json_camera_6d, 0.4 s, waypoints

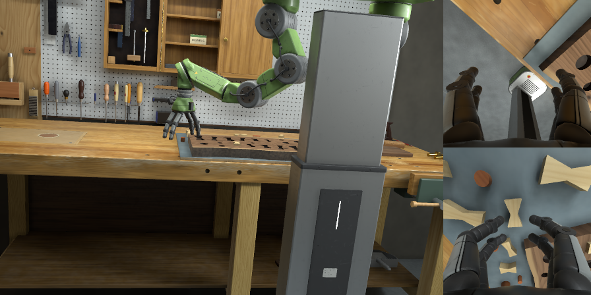R 497 -67 2142, -8 98 20, -13 19 -97, 41, tips 18 -29 147, 18 28 147, -18 28 147, -18 -28 147. L -158 -53 1721, -8 97 21, 67 -11 74, 126, tips 18 74 147, 18 -74 147, -18 -74 147, -18 74 147. Base. Camera 1315, 8 -97 -22
{"right": {"position": [0.497, -0.067, 2.142], "rotation": [0.988, 0.109, -0.112, -0.132, 0.193, -0.972], "gripper": 0.041, "thumb": [0.018, -0.029, 0.147], "index": [0.018, 0.028, 0.147], "middle": [-0.018, 0.028, 0.147], "ring": [-0.018, -0.028, 0.147]}, "left": {"position": [-0.158, -0.053, 1.721], "rotation": [-0.742, -0.198, 0.640, 0.665, -0.108, 0.739], "gripper": 0.126, "thumb": [0.018, 0.074, 0.147], "index": [0.018, -0.074, 0.147], "middle": [-0.018, -0.074, 0.147], "ring": [-0.018, 0.074, 0.147]}, "base": [0.000, 0.000, 0.000]}

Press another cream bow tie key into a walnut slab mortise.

{"right": {"position": [0.508, -0.060, 2.151], "rotation": [0.993, 0.098, -0.064, -0.084, 0.211, -0.974], "gripper": 0.041, "thumb": [0.018, -0.028, 0.147], "index": [0.018, 0.028, 0.146], "middle": [-0.018, 0.028, 0.147], "ring": [-0.018, -0.028, 0.147]}, "left": {"position": [-0.158, -0.053, 1.721], "rotation": [-0.742, -0.198, 0.640, 0.665, -0.108, 0.739], "gripper": 0.126, "thumb": [0.018, 0.074, 0.147], "index": [0.018, -0.074, 0.147], "middle": [-0.018, -0.074, 0.147], "ring": [-0.018, 0.074, 0.147]}, "base": [0.000, 0.000, 0.000]}
